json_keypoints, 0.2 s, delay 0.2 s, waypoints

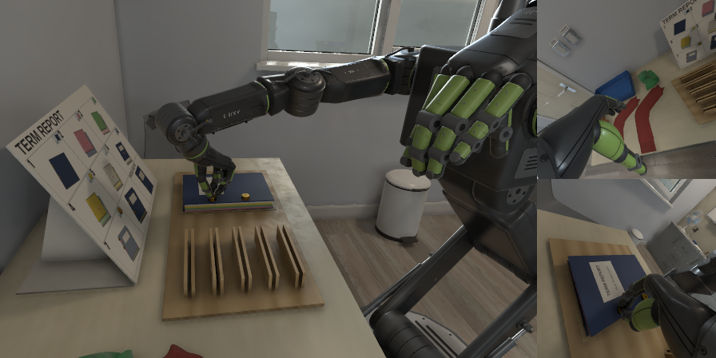R 556 -223 54, 1 -3 -100, -89 -46 1, 2, tips 11 43 122, 24 56 125, 8 63 123, -10 43 56, -22 41 51. L 439 297 343, 0 0 -100, -100 0 0, 96, tips 15 12 123, 21 -106 124, 4 -106 125, -13 -107 122, -28 -104 102. Base. Camera 760 540 466, -38 -82 -43, -92 39 6
{"right": {"points": [554.7, -218.8, 174.4, 565.4, -217.8, 54.4, 545.7, -227.9, 54.6], "thumb": [11.3, 42.7, 122.0], "index": [23.9, 56.5, 124.8], "middle": [7.6, 63.0, 122.8], "ring": [-10.0, 43.1, 55.9], "little": [-21.7, 41.3, 51.0]}, "left": {"points": [439.4, 297.1, 463.2, 381.4, 297.0, 343.2, 497.4, 297.1, 343.3], "thumb": [15.0, 12.0, 123.1], "index": [21.1, -105.6, 124.2], "middle": [4.0, -106.2, 125.3], "ring": [-12.6, -106.9, 121.5], "little": [-28.2, -104.4, 102.2]}, "base": [0.0, 0.0, 0.000]}

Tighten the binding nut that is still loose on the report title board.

{"right": {"points": [553.9, -218.0, 168.5, 564.1, -213.7, 48.6, 546.4, -223.0, 48.4], "thumb": [16.3, 49.6, 119.0], "index": [22.9, 51.5, 122.8], "middle": [6.5, 53.9, 121.8], "ring": [-10.0, 42.1, 57.9], "little": [-21.7, 41.3, 52.0]}, "left": {"points": [442.2, 298.2, 461.2, 384.1, 298.1, 341.3, 500.1, 298.1, 341.2]}, "base": [0.0, 0.2, 0.001]}
